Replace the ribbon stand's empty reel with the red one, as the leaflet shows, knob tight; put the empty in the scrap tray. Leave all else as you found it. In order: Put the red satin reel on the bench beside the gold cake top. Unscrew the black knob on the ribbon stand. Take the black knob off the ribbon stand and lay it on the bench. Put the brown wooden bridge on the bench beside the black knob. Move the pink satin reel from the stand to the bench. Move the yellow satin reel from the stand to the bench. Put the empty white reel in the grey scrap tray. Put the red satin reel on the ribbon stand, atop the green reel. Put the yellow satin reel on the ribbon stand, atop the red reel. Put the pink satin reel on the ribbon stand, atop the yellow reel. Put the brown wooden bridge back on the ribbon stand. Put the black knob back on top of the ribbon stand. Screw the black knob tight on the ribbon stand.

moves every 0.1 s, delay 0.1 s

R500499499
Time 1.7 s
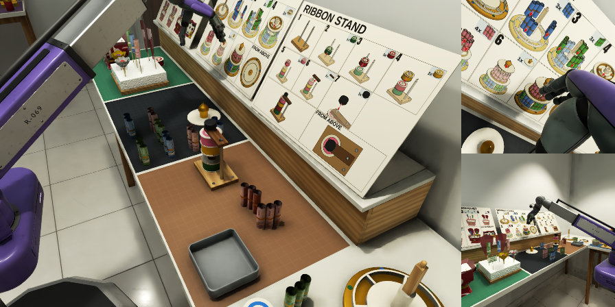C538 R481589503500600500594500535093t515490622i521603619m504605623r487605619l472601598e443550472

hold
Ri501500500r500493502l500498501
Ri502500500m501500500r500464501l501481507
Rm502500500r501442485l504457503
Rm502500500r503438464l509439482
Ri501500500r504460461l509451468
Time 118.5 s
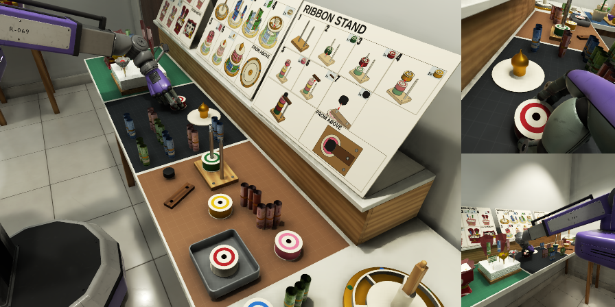C538 R455651519544588514530500405050t516514622i524579623m506579623r492529571l484530561e405598521

R500480499500501499500t499505499i499500500m500494499r500499496l500501498
R499465499t499503499i499500500m500494499r500500496
R499452498500502500500t499502499m500495499r500501498l500501502
R500443497500503500500t499502499i500501500r500501500l500501504
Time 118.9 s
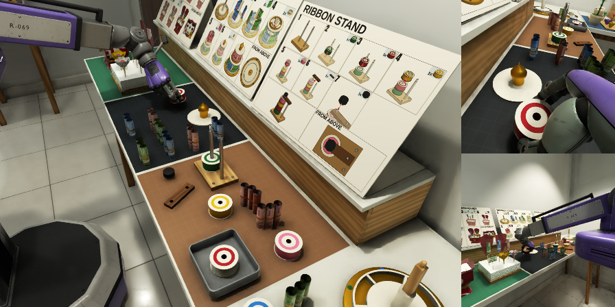C538 R455641519545588514529500404053t515513622i523581623m506580623r492529567l483531558e404592521

R502440495500504500500t499504499i500499500m500494499r500501502l500500505
R505443486500504500500t499509499i500497500m500491499r500500499l500500502
R510448476500504500500t500513498i500494500m500489498r500500496l501500499
R515459463500505499500l501500498
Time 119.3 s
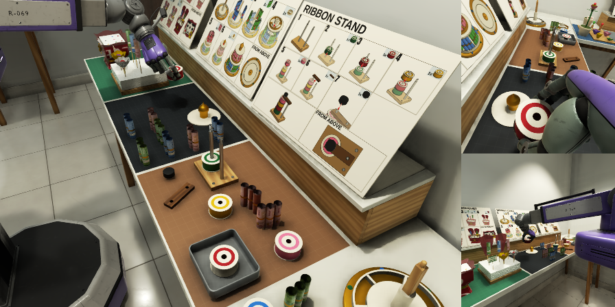C538 R456618515545589511524500403052t515513622i524581623m506580623r492530568l483531561e405573520

R519471453500505499500r500500496l501500498
R521484446500505499500t500511499i500497500m499491499r499500497
R522493443500504499500t500509499i500498500m499492499l500500499
R522498443499504499500t500507499i500499500m500493499l501500500
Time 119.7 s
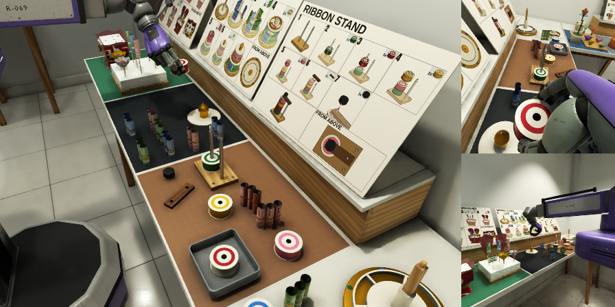C538 R464608497546588509518500402052t515513622i524580623m506579623r492529565l483531558e411563507

R522499442499504500500t500505499i500501500m500494499r500500499l501500502
R522499442500504500500t500504499r500500502l501500504
R521499442500504499500t500503500m500495499r500500504l500500506
R521499442499504499500r499501504l500501506
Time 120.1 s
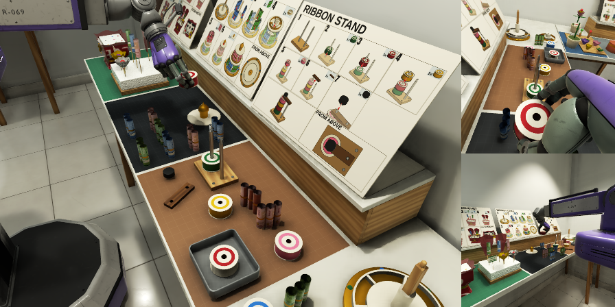C538 R473608474546588507513501401053t515513622i524581623m506580624r492529567l483531559e419563490

R521500441499504500500r499501503l500501505
R522500442499504500500t500505499i499498500
R523499441499504499500t500506499
R522499444500504499500m500495499
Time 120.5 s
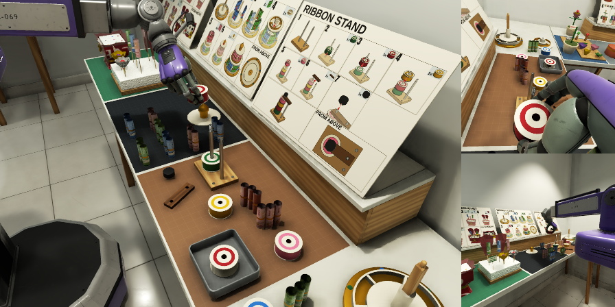C538 R482608451546589504508500400053t515512622i524580623m506579624r491530572l482531564e427563473

R521501447500504499500i500499500
R516507459r500499498l501500500
R510512474499502500500
R504510488
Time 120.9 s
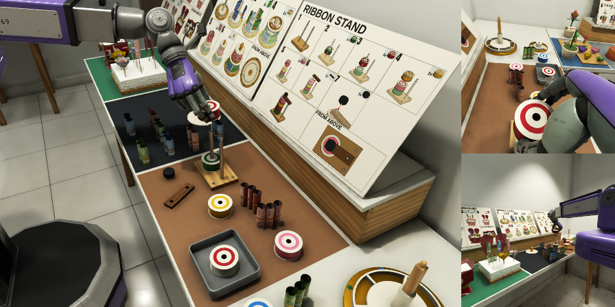C538 R489610433547588503504501400053t515513622i524580623m506579624r491530571l482531564e436564458

hold
hold
hold
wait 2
R499500500
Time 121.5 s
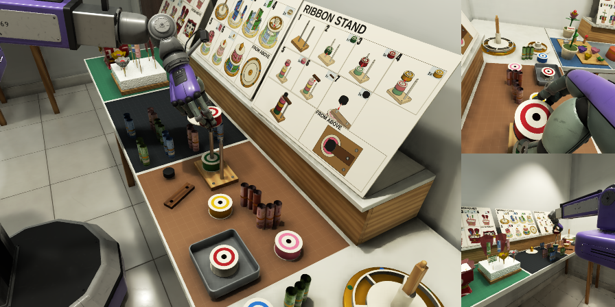C538 R490612431547588502503500400053t515513622i524580623m506579624r491530571l482531563e437566456

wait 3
R501501500500500502500
R501504500500500505500
R501511499
R500516499500500502500
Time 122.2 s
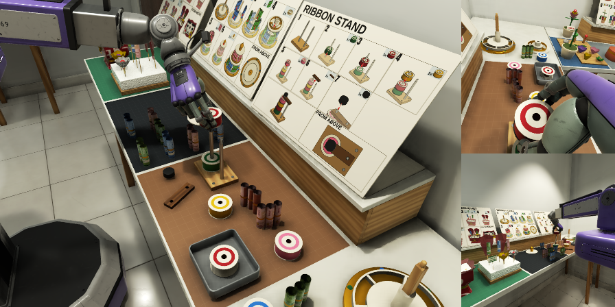C538 R490613431544590502503500400053t515513622i524580623m506579624r491530571l482531563e439566456

R499516499
R499513500
R499507500
hold
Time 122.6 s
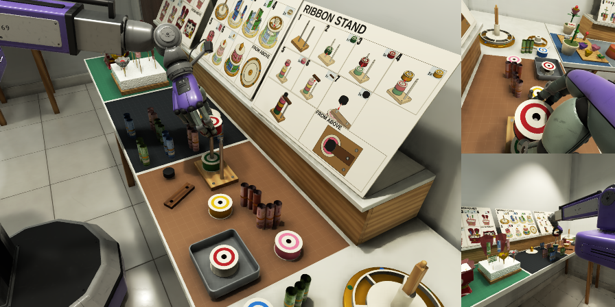C538 R490619431543590501503500400053t515513622i524580623m506579624r491530571l482531563e440571456

hold
R500509500
R500519500
R500528500
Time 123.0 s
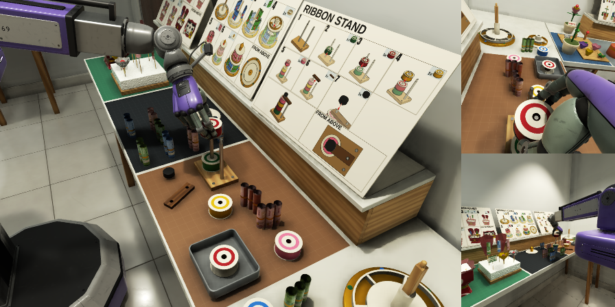C538 R490621431542591501503500400053t515513622i524580623m506579624r491530571l482531563e440572456

R500531500
R500532499
R499529499
R499523500
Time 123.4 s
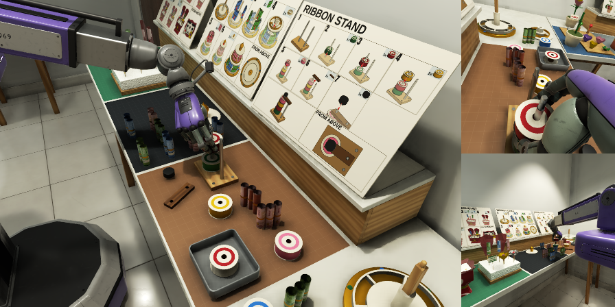C538 R490633431543590501504500400053t515513622i524581623m506580624r491530571l482531563e440583456

R499516500
R499508500
hold
hold
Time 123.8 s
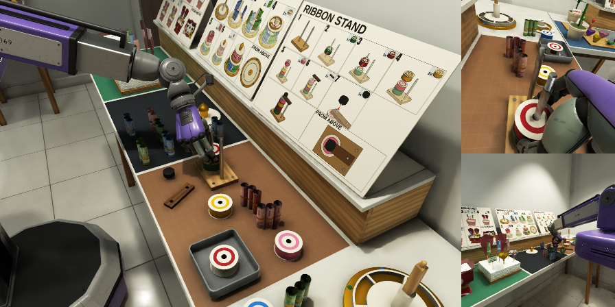C538 R490640431543590501503500400053t515513622i524581623m506580624r491530571l482531563e441589456

Rt500504500m500495499r500500499
R500499500500501500500t500501500i500499500m500498500
Rt500499500i500501500m500501500r499500500l499500500
Rr499500500l499500500
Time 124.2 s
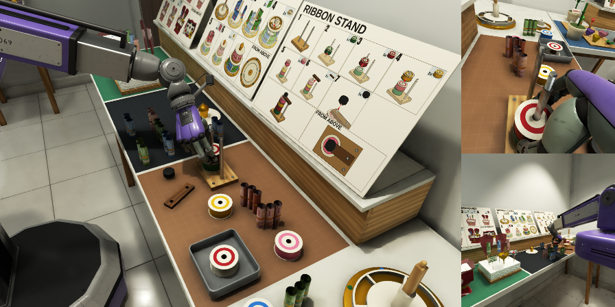C538 R490640431543591501503500400054t515512622i524580623m506580624r492530571l482531563e441589456

Rt500499500i500502500m500501500r500500499l501500500
R499497499t500499500m500501500r501500500l501500500
R499488499t500497500i500503500m500503500
R499477499t500494500i500506500m500508500r500500502l500501502
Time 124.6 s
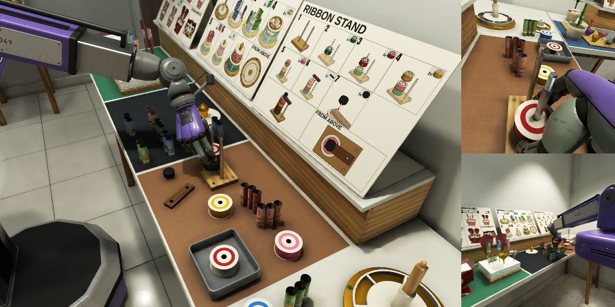C538 R490640431542591501503500400057t515511622i524582623m506582624r492530571l482531563e441589456

R500463499500499500500t500493500i500508500m500510500r500501503l500500504
R499455499m500507499l500501506
R499450499r500501503
R500451497r500501503
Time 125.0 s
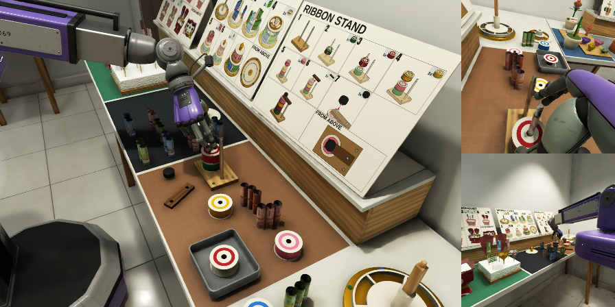C538 R490625431542591501503500400072t515504622i524590623m506591623r492531574l482531567e440578456

R502459483500496499500l500501502
R504469467500492499500t500501500r500500502l500501502
R506482452500489499500
R508493444500487498500
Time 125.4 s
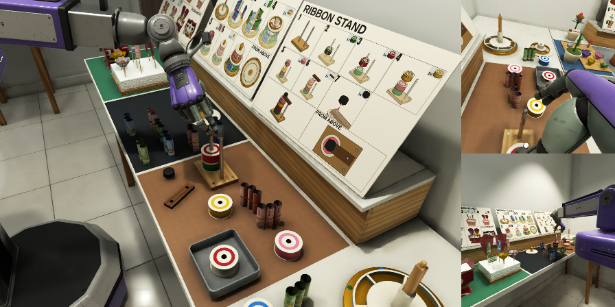C538 R491610422542590505511500401073t515504622i524591623m506591623r492531578l482532570e439564449

R508504441500485498500
R507513442500484498500
R506527450500483498500
R505540461501484497500
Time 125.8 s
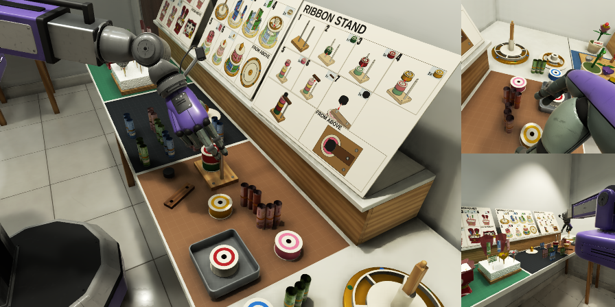C538 R494612400542590514531501405072t515504622i524591623m506591623r492531578l482532570e437565427

R503550476501485497500
R501553488500487498500
R499545496500491499500
R499533500500494499500
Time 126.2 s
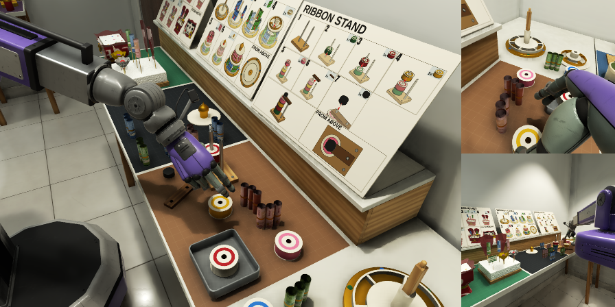C538 R496632392541588523550500413072t515504622i524591623m506591623r492531578l482532570e436580411

R499517500
R499506500500499500500
hold
hold
R499509501
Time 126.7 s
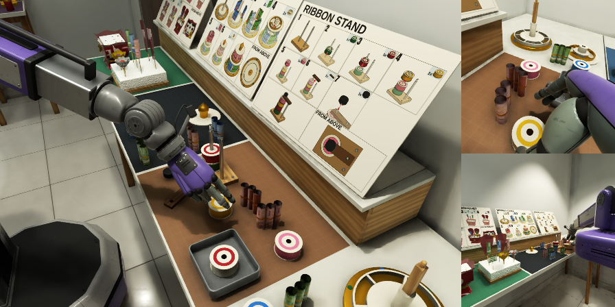C538 R495638392540588525553500415072t515504622i524591623m506591623r492531578l482532570e435588409

R499518501
R499525501
R500524501
R500521501
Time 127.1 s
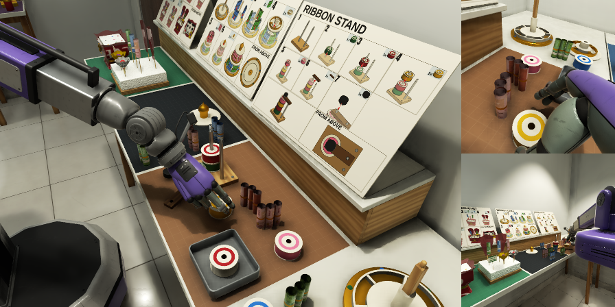C538 R495644392540588525553500415072t515504622i524591623m506591623r492531578l482532570e436593409

R499516500
R499508500
hold
hold
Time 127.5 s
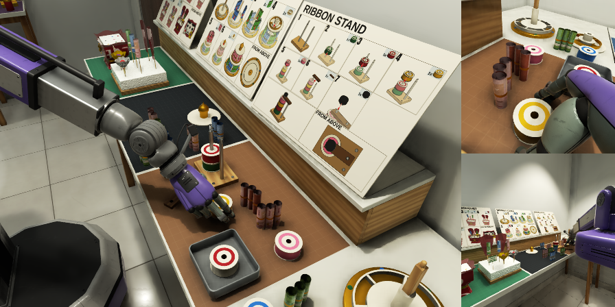C538 R495651392540588525553500415072t515504622i524591623m506591623r492531578l482532570e436599409

hold
Rt500503499i500497500m500496500
Rt500507499i500493500m500493500
Rt500509500i500494500m500490500
Rt500508500i500494500m500495500
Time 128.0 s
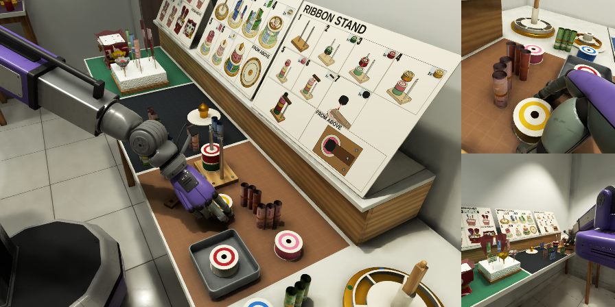C538 R495651392540588525553500415063t515508622i524586623m506587623r492531578l482532570e436599409

Rt500501500i500495500m500495500
Rt500499500
Rt500503500i500495500m500496500
Rt502522496i499487499m500488497r500499496l501499498
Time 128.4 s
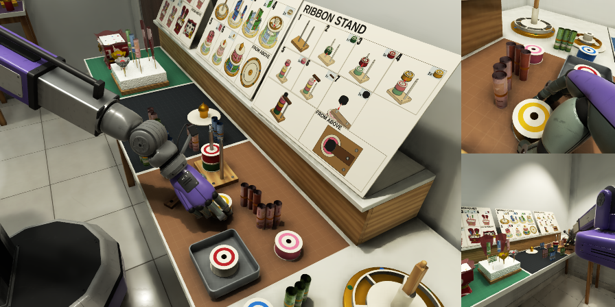C538 R495651392540588525553500415055t515511622i524581623m506581623r492531578l482532570e436599409

Rt503538489i498479497m500481494l502499496
Rt503531492i498482498m500485496r500499496
Rt502527493i499483498r500499496l502500496
Rt501520496i499486499m500489498r500499496l501499496
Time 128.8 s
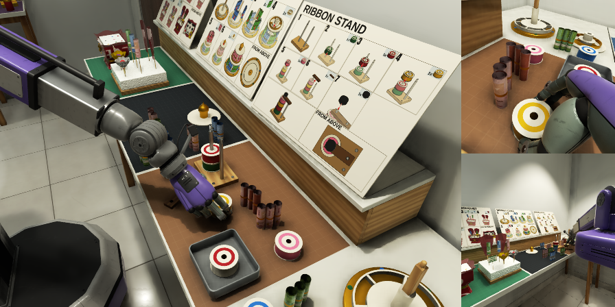C538 R495651392540588525553500415050t515514622i524579623m506579622r492530575l483531566e436599409

Rt501515497i499489499m500492499r500499496l501499496
Rt500510498i499492499m500494499r500499496l501499496
Rt500507499i499493500m500495500r500499496l501500496
R500499500t500504499i499495500m500497500r500499496
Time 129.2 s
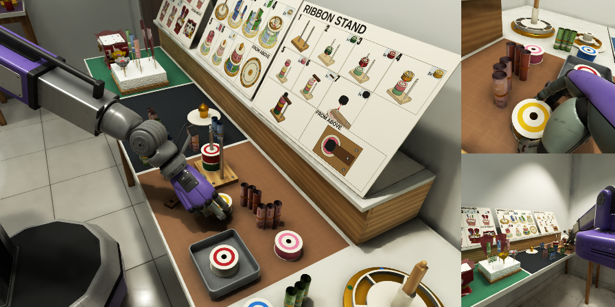C538 R495651392540588525553500415051t515513622i524579623m506579623r492529570l484530561e436599409

R500491500500501500500t500503499r500500497l500501500
R500480500500502500500t500502500i499496500m500498500r499501499l500501503
R499465500500505500500r499501502l500501505
R500454500500508500500t500502500r499501503l500500505
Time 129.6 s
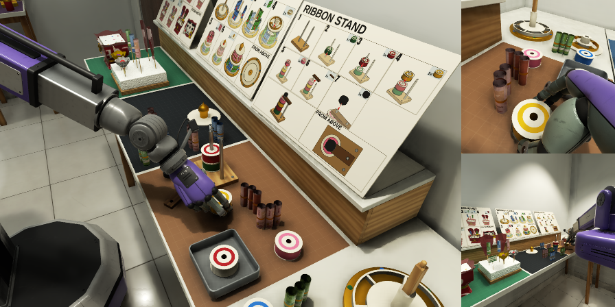C538 R495646392540588524551500414052t515512623i524579623m506579623r492529568l483531560e436596410

R499446501500510500500t500502499i500497500m500499500r500501503l500500505
R499443503500510500500r500501502l500500505
R498444509500511500500i500498500r500501502l500501504
R497447518500512500500t501504500i500497500r500500501
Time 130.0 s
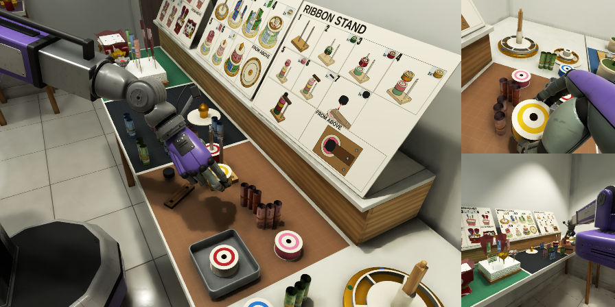C538 R495625393543588519539500408053t515512622i524579623m506579623r492530574l483531565e436579414

R495456532499514500500t501508499i499495500m500497499r500499498l500501500
R493467544499514500500t501510499i499494500m500496499r500499496l501500497
R492482553500513500500t501508499l501499496
R492492557500512500500t500509499m500496499r500499496l501500496
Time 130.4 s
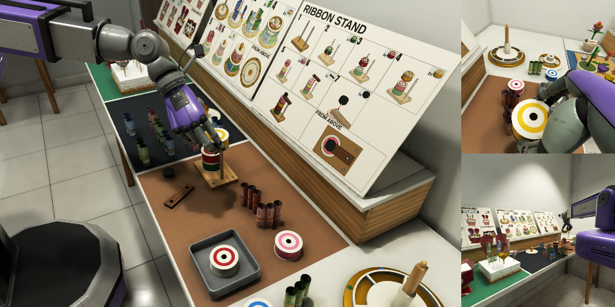C538 R493609406546588510521500402052t515512622i524579623m506579623r492530573l483531564e437564428

R491499557500511500500t501512498i499492499m500494499r500499496l501500496
R491501553500510500500t501513498i499491499r500499496l501500496
R493508539501507500500r500499496l501500497
R496513524501505500500t500510498i500493499m500496499r500500496l500500498
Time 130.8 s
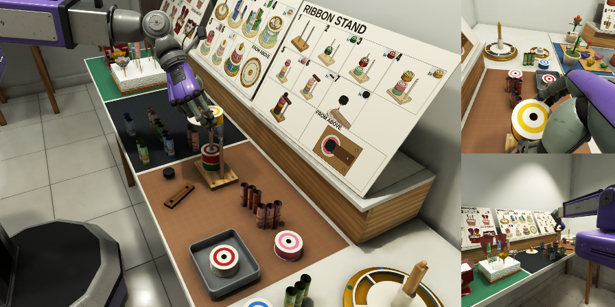C538 R490608427548588502506499400051t515513622i524578623m506578623r492529568l483531559e436563450

R499511511t500507499i500495500m500497500
Rt500505499i500496500m500498500l500500501
Rt500503499r500501500l501500503
Ri499496500m500498500r500501502l501500505
Rt500502500r500501504l500500506
